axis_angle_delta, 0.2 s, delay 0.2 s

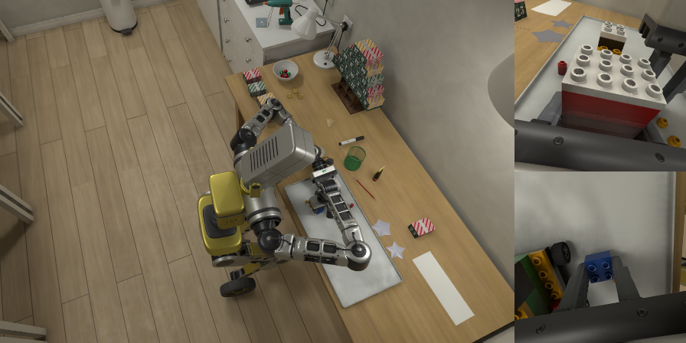R 325 -63 34, 0 0 -100, -99 -15 0, 31. L 402 -10 41, 14 -94 -31, -99 -15 0, 64. Base. Camera -115 -569 1454, 14 46 -88, 97 -24 2

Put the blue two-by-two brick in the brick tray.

right position: 0.0 0.0 -0.8; gripper: 0.0
left position: 0.0 0.0 0.0; rotation: -0.71 -0.70 -0.01 0.2; gripper: 5.3
base: 0.0 0.0 0.0
